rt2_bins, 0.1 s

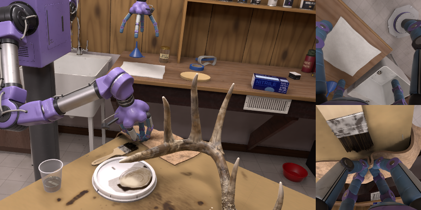R 593 -354 20, 31 27 -91, 3 96 29, 3, tips 0 -8 177, 13 7 177, 2 14 180, -13 -1 180. L 444 406 298, 0 0 -100, 0 -100 0, 195, tips 0 110 179, 110 0 179, 0 -110 179, -110 0 179. Camera 698 -1289 583, -5 91 -41, 99 10 9

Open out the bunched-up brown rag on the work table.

0 129 128 129 128 128 128 255 128 128 128 128 129 129 128 128 128 128 128 128 128 128 128 128 128 128 0 128 128 128 128 128 128 128 128 128 128 128 128
